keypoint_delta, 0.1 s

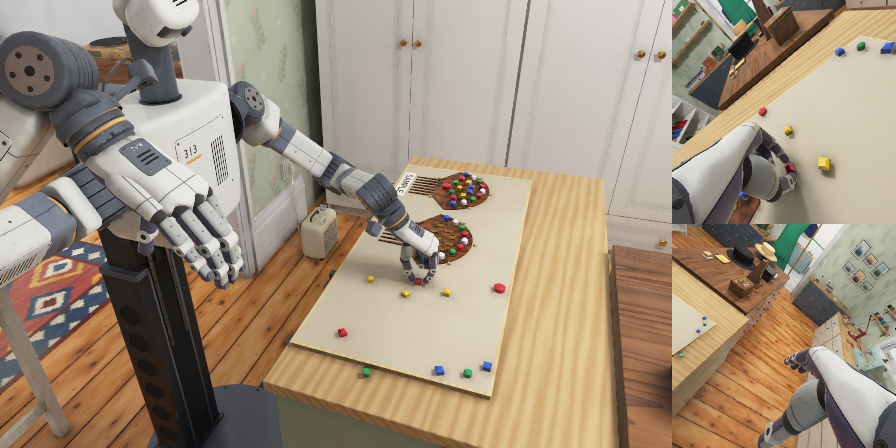R -174 317 469, 0 100 0, 93 0 -38, 96, tips 15 -12 123, 21 106 124, 4 106 125, -13 107 122, -28 104 102. L 162 729 957, 0 100 0, -95 0 30, 6, tips 15 -32 124, 15 -63 125, 6 -43 74, -10 -40 66, -22 -40 59. Base. Camera 759, -2 52 86, 100 4 0

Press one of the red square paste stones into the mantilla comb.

R500500500 L500502500504501498495501501t500496500i500504500m500500500r500500500l500500499 B500500500
